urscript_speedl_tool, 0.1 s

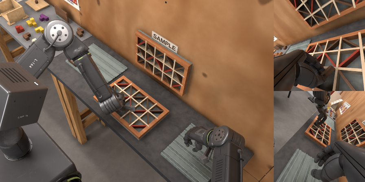R 199 865 452, 0 100 0, -57 0 82, 14, tips 13 26 104, 20 53 105, 5 53 105, -9 33 55, -17 33 50. L -62 951 679, 7 100 3, -5 4 -100, 1, tips 13 -32 105, 20 -46 105, 4 -45 105, -8 -35 47, -18 -35 43. Base. Camera 995, 0 78 63, 100 0 0

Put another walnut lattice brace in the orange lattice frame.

speedl(in_tool([0.000, 0.000, 0.000, 0.00, 0.00, 0.00]), a=5) # right
rq_move(210) # right
set_thumb([0.000, 0.000, 0.000]) # right
set_index([0.000, 0.000, 0.000]) # right
set_middle([0.000, 0.000, 0.000]) # right
set_ring([0.000, 0.000, 0.000]) # right
set_little([0.000, 0.000, 0.000]) # right
speedl(in_tool([-0.001, 0.001, 0.003, 0.00, -0.20, -0.01]), a=5) # left
rq_move(255) # left
set_thumb([0.000, 0.000, 0.000]) # left
set_index([0.000, 0.000, 0.000]) # left
set_middle([0.000, 0.000, 0.000]) # left
set_ring([0.000, 0.000, 0.000]) # left
set_little([0.000, 0.000, 0.000]) # left
set_base([0.000, 0.000, 0.00])
